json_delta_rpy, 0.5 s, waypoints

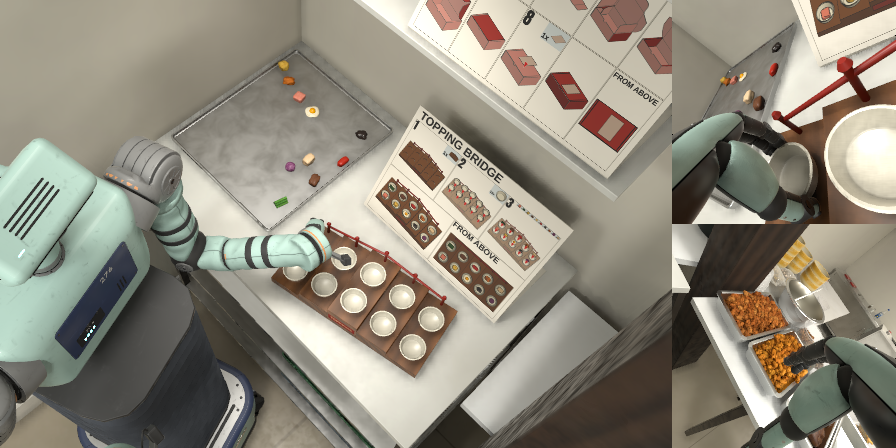R 390 -211 284, 0 0 -100, 100 0 0, 81, tips 13 -10 103, 18 89 104, 3 89 105. L 289 407 35, 0 0 -100, 43 -90 0, 51, tips 14 -6 105, 18 -70 106, 4 -70 106. Base. Camera 590 -222 1448, -18 44 -88, 90 44 3

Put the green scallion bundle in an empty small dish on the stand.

{"right": {"position": {"x": -0.1, "y": 0.1, "z": 0.0}, "rotation": {"roll": -0.1, "pitch": 0.0, "yaw": 0.0}}, "left": {"position": {"x": 0.0, "y": 0.1, "z": 1.5}, "grip": 0.79, "thumb": {"thumb_x": -1.2, "thumb_y": 5.0, "thumb_z": 0.1}, "index": {"index_x": 0.0, "index_y": -7.1, "index_z": -0.1}, "middle": {"middle_x": 0.0, "middle_y": -8.3, "middle_z": 0.0}}}
